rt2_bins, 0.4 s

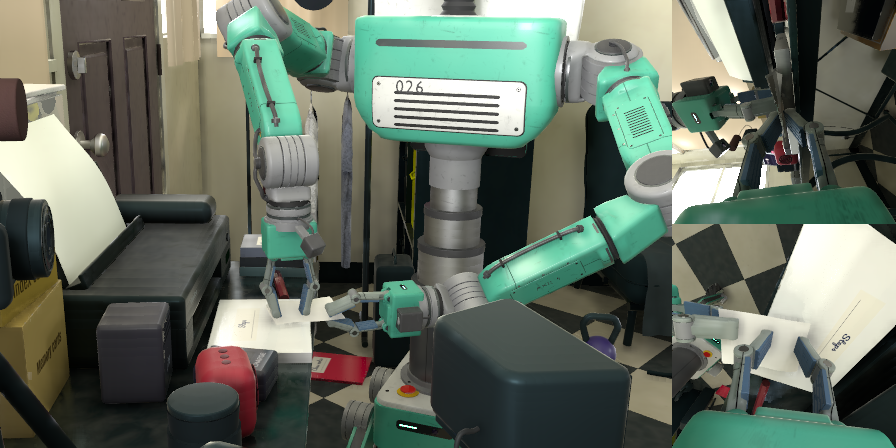R 604 -97 31, -1 1 -100, 60 -80 -1, 30. L 569 -43 15, 59 -80 0, -6 -5 -100, 3. Base. Camera 1575 359 448, -90 -36 -26, -37 93 1

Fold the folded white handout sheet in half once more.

0 123 125 155 128 128 128 179 128 128 128 128 128 128 255 128 128 128
